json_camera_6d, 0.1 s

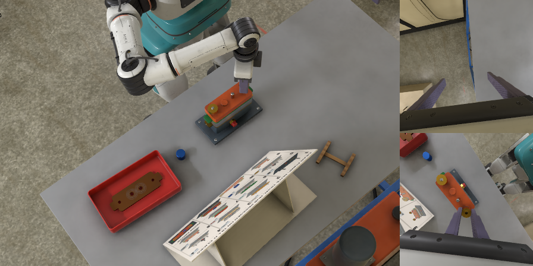R 129 -142 1740, 6 43 90, 12 -90 42, 27. L 595 -454 1854, 6 43 90, -76 61 -25, 128. Base. Camera 2562, -6 -43 -90
{"right": {"position": [0.129, -0.142, 1.740], "rotation": [-0.991, -0.086, 0.102, 0.122, -0.898, 0.423], "gripper": 0.027}, "left": {"position": [0.595, -0.454, 1.854], "rotation": [0.651, 0.666, -0.363, -0.757, 0.606, -0.245], "gripper": 0.128}, "base": [0.000, 0.000, 0.000]}

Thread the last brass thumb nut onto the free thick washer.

{"right": {"position": [0.129, -0.141, 1.742], "rotation": [-0.991, -0.086, 0.102, 0.122, -0.898, 0.423], "gripper": 0.001}, "left": {"position": [0.595, -0.454, 1.854], "rotation": [0.651, 0.666, -0.363, -0.757, 0.606, -0.245], "gripper": 0.128}, "base": [0.000, 0.000, 0.000]}
